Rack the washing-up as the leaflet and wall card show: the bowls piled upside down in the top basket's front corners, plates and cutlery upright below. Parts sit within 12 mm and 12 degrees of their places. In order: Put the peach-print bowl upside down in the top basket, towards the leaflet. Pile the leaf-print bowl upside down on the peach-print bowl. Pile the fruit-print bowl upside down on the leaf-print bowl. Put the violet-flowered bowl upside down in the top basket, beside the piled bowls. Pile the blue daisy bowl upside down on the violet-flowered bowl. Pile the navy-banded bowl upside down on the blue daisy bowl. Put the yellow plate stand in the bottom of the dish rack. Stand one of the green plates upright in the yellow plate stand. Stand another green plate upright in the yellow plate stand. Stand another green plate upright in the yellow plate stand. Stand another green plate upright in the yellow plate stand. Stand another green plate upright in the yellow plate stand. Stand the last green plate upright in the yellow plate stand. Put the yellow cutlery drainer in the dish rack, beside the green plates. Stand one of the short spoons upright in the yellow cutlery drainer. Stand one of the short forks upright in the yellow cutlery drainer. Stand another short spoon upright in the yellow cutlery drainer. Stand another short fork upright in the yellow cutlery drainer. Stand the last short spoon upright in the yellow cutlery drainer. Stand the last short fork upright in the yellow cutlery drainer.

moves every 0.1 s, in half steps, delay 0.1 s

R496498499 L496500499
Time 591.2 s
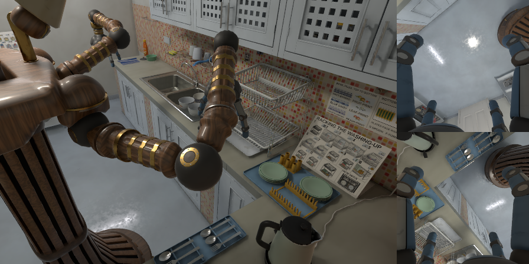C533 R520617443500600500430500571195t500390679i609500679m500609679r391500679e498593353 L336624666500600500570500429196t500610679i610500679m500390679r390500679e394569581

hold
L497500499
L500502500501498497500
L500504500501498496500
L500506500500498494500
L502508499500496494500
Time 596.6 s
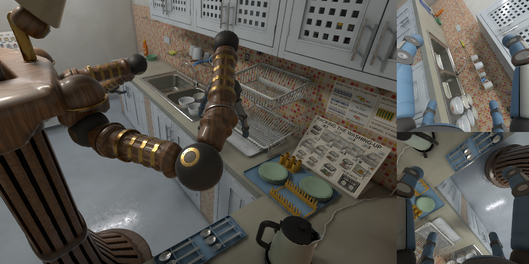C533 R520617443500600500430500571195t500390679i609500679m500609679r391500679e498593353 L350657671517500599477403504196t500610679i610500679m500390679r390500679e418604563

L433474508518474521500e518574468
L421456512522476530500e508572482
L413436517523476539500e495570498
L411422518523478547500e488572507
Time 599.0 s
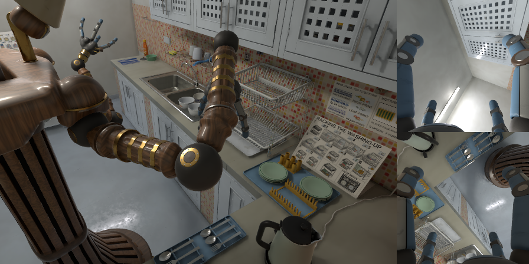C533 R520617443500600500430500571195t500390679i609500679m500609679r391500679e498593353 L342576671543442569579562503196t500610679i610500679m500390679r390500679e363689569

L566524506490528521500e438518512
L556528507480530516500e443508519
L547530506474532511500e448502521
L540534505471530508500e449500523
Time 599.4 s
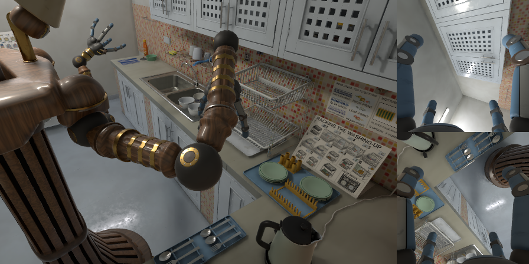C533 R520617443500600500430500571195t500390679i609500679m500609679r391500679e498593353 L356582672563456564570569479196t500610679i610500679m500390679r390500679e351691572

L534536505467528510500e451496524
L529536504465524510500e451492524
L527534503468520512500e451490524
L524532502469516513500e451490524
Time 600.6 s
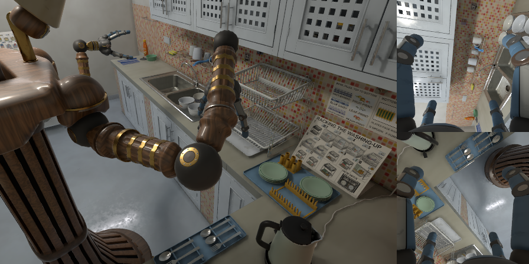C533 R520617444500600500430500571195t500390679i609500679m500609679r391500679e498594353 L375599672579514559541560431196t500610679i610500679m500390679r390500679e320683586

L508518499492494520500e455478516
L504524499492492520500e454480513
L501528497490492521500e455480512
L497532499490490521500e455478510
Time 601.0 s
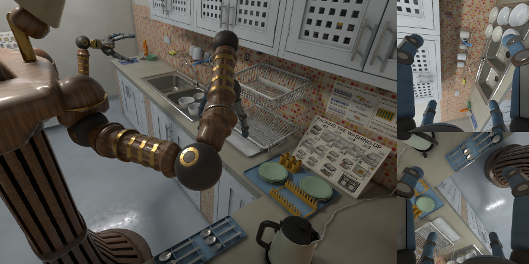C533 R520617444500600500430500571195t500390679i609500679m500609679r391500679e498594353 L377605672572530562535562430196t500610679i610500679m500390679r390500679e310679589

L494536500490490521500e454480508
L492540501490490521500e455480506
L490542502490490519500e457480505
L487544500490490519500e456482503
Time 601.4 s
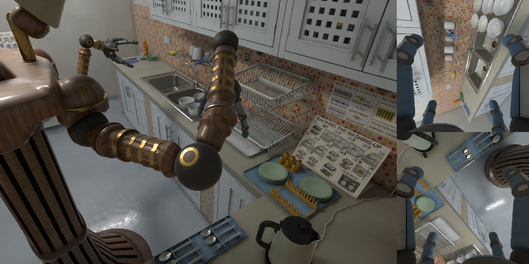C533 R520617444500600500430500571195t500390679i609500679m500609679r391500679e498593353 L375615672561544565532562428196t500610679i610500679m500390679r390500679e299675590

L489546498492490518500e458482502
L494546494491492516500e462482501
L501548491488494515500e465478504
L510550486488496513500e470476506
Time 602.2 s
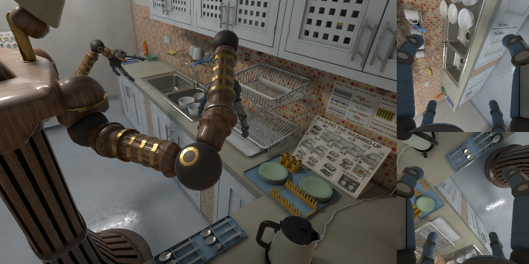C533 R520617444500600500430500571195t500390679i609500679m500609679r391500679e498593353 L379639667544567560525555420196t500610679i610500679m500390679r390500679e285667591

L536560464482504509500e490476512
L533558462482504509500e491476512
L532560461479504508500e494476513
L530560459479504508500e496476512
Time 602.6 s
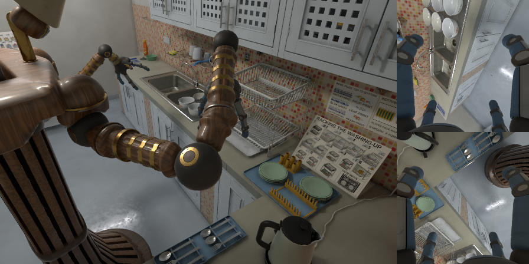C533 R520617444500600500430500571195t500390679i609500679m500609679r391500679e498594353 L388653658540577549520545413196t500610679i610500679m500390679r390500679e283662593

L525560459482504509500e496476512
L519560459482502509500e496476512
L513560459480502509500e500480511
L509556461482500509500e500478511
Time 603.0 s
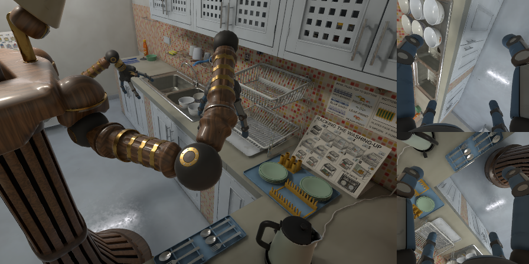C533 R520617444500600500430500571195t500390679i609500679m500609679r391500679e498593353 L392668649535586537516533407196t500610679i610500679m500390679r390500679e281658595

L505556460483500511500e497478510
L499554462483500511500e499480509
L496550465484498510500e499482509
L492550467484496510500e499484509
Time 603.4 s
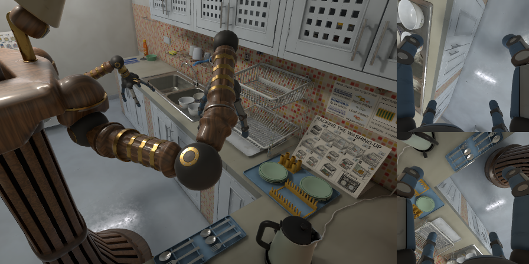C533 R520617444500600500430500571195t500390679i609500679m500609679r391500679e498593353 L393680641527592526515523404196t500610679i610500679m500390679r390500679e280653596

L490546465484496510500e496482508
L487544469486496509500e500484506
L485542471487496511500e498484507
L485540471489496510500e501484508
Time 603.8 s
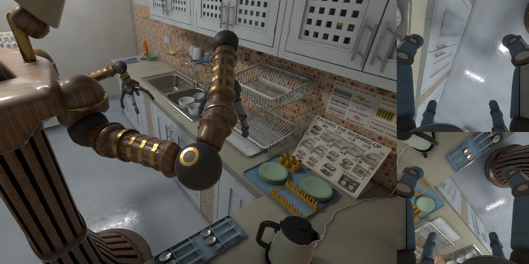C533 R520617444500600500430500571195t500390679i609500679m500609679r391500679e498593353 L390691633519597517517514402196t500610679i610500679m500390679r390500679e279650598

L485536471489496510500e500486506
L482532475488496509500e499488504
L481530477490496508500e499488504
L482530479492496507500e499490504
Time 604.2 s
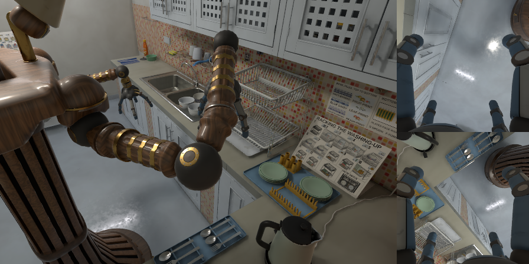C533 R520617444500600500430500571195t500390679i609500679m500609679r391500679e498593353 L386699628512599510519508402196t500610679i610500679m500390679r390500679e278647598

L484526478492496507500e502490506
L482522481492496507500e504490505
L483520483492496507500e504492505
L484520485494498506500e504492505
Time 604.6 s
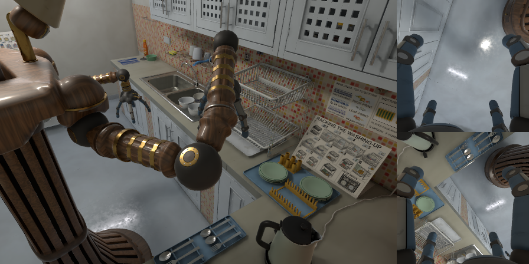C533 R520617444500600500430500571195t500390679i609500679m500609679r391500679e498593353 L383705623506600505522503403196t500610679i610500679m500390679r390500679e277645599

L486518486496498506500e503494503
L487512488496496506500e503494503
L488512490495496504500e503496503
L490510491497498503500e501496504
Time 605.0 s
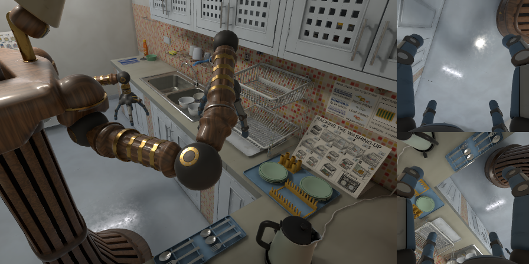C533 R520617444500600500430500571195t500390679i609500679m500609679r391500679e498593353 L380709621502600502524501403196t500610679i610500679m500390679r390500679e277644599

L491506493e503496503
L494504494499500503500e503496503
L494502496
L497502499498498501500
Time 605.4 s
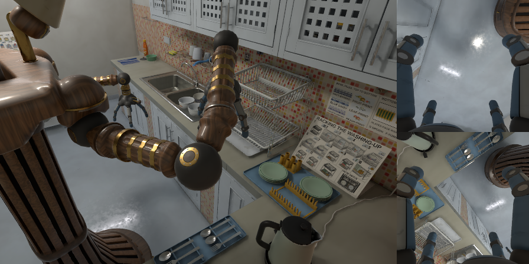C533 R520617444500600500430500571195t500390679i609500679m500609679r391500679e498593353 L379710619500600501525501403196t500610679i610500679m500390679r390500679e276643599

L497500499
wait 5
L497498499
hold
hold
L497498499
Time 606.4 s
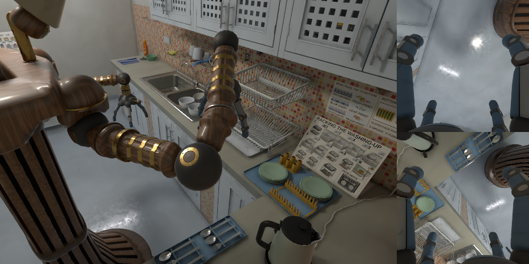C533 R520617444500600500430500571195t500390679i609500679m500609679r391500679e498593353 L379710619500600500526500403196t500610679i610500679m500390679r390500679e276643599

B502502499
B505506496
B509512493
B514518490
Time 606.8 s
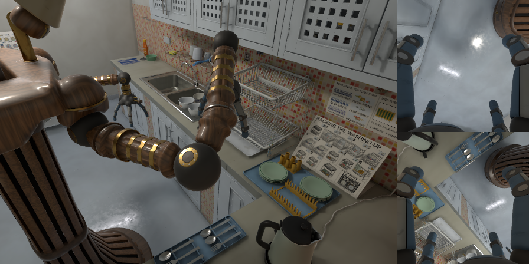C533 R520617444500600500431500572195t500390679i609500679m500609679r391500679e496593355 L380709622500600500524500403196t500610679i610500679m500390679r390500679e278643603

B520524486
B524529483
B527533481
B531537478
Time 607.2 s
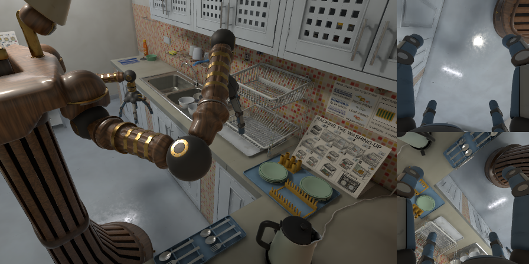C533 R518617453500600500434500575195t500390679i609500679m500609679r391500679e491593364 L388710637500600500520500402196t500610679i610500679m500390679r390500679e284644623

B534541475
B537545473
B540548472
B542550470
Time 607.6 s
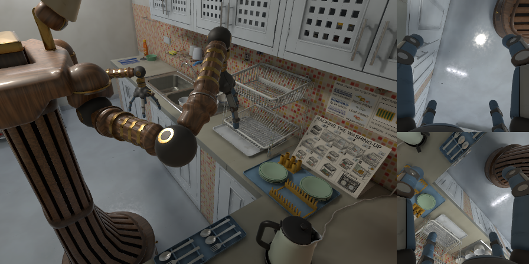C533 R516617464500600500441500581195t500390679i609500679m500609679r391500679e481594378 L401710658500600500511500401196t500610679i610500679m500390679r390500679e297643653

B543551469
B544553468
B545554468
B545553468
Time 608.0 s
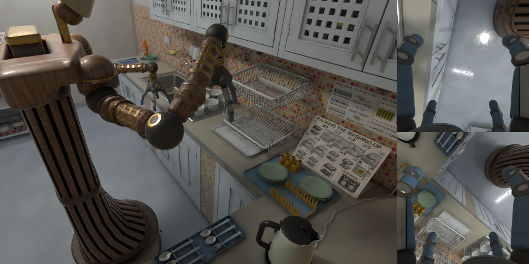C533 R515617479500600500449500586195t500390679i609500679m500609679r391500679e472593396 L420710683500600500502500400196t500610679i610500679m500390679r390500679e316643688

B544553469
B543552469
B542550470
B540547471
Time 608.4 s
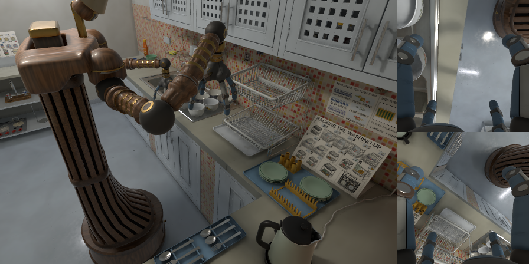C533 R515617493500600500457500591195t500390679i609500679m500609679r391500679e464593415 L441710706500600500492500400196t500610679i610500679m500390679r390500679e338643721

B537545473
B535542475
B531537478
B527533481
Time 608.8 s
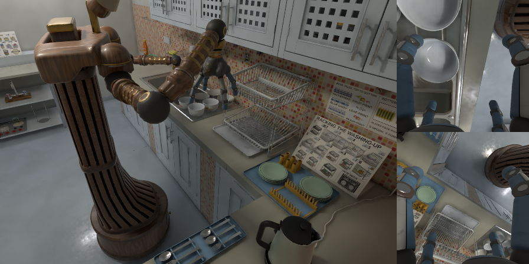C533 R517617505500600500465500594195t500390679i609500679m500609679r391500679e460593430 L459710722500600500484500401196t500610679i610500679m500390679r390500679e357643745

B523529483
B519524486
B515518489
B510512493
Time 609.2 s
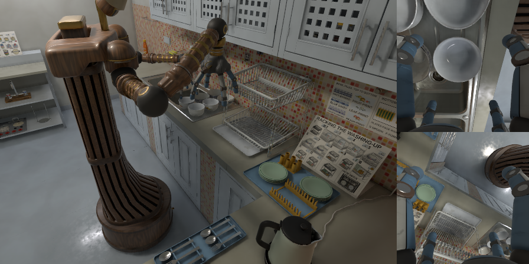C533 R518617511500600500469500595195t500390679i609500679m500609679r391500679e458593439 L470710731500600500480500402196t500610679i610500679m500390679r390500679e369643759

B506506496
hold
R498500494
hold
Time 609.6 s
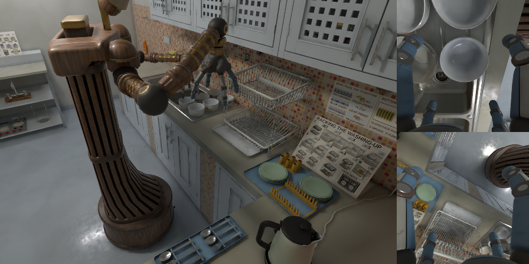C533 R518617511500600500470500595195t500390679i609500679m500609679r391500679e458593441 L472710732500600500479500402196t500610679i610500679m500390679r390500679e371643761

hold
hold
R494508543514504503500e494476500 L502518499t500498500i498500500m500502500r502500500
R489518581528508507500e480450499 L503536497t500492500i492500500m500508500r508500500
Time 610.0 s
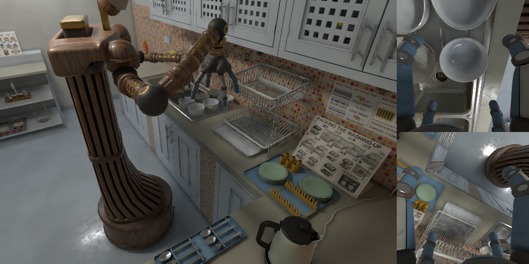C533 R518618515498600504471495595195t500390679i609500679m500609679r391500679e457591441 L472711732500600500479500402196t500609679i609500679m500391679r391500679e372644760

R489518591532510507500e483454500 L501542497t500494501i498500501m500502501r502500501
R491514593536510504500e501494502 L499544496t500494502i491500503m500509503r509500503
R494516596536510506500e523536504 L499544496t500499500i497500500m500503500r503500500
R497520597536510506500e532556507 L498544494t500494499i491500499m500509499r509500499
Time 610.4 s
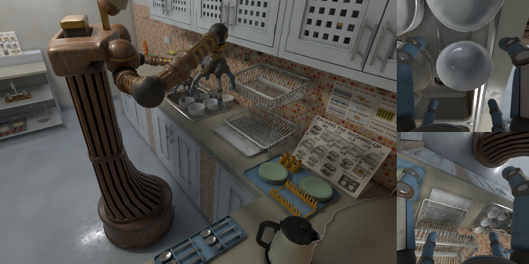C533 R517622537495596528479471593195t500390679i609500679m500609679r391500679e457588441 L472721731500600500479500402184t500602680i601500681m500399681r399500681e372649758

R494522600536510506500e532568507 L499544496500502500500t500492499i493500498m500507498r507500498
R488520600536510506500e531570510 L497540497t500498499i499500499m500501499r501500499
R487518598536510506500e528568511 L497524497t500500499i497500499m500503499r503500499
R490518595534510507500e528574511 L497504499501500497500t500500499i496500500m500504500r504500500
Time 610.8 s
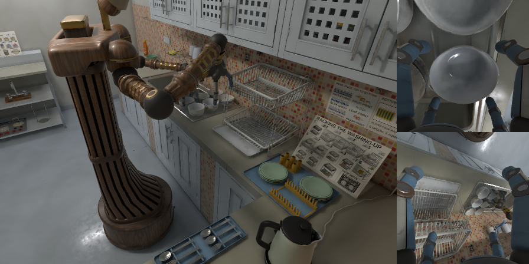C533 R516626560493585552487448584195t500390679i609500679m500609679r391500679e463601443 L473730731499600500478500402174t500597679i596500679m500404679r404500679e372653757

R490518589535512509500e522572513 L497498499t500497500i496500500m500504500r504500500
R489516587533514509500 Lt500495500i495500500m500505500r505500500
R489514587531514510500 Lt500495501i495500500m500505500r505500500
R489512587531516510500e520566520 Lt500496500
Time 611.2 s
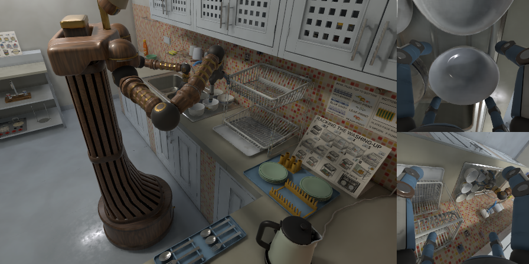C533 R514630581493570571499429570195t500390679i609500679m500609679r391500679e468616446 L472730730500600500478500402163t500593679i590500679m500410679r410500679e372653757

R490508584530518512500e514554516 Lt500497500i495500500m500505500r505500500
R492506577528518513500e516550520 Lt500497500i495500500m500505500r505500500
R491502574526520514500e516544520 Lt500497500i495500500m500505500r505500500
R486502573525522516500e515538518 Lt500496500i495500500m500505500r505500500
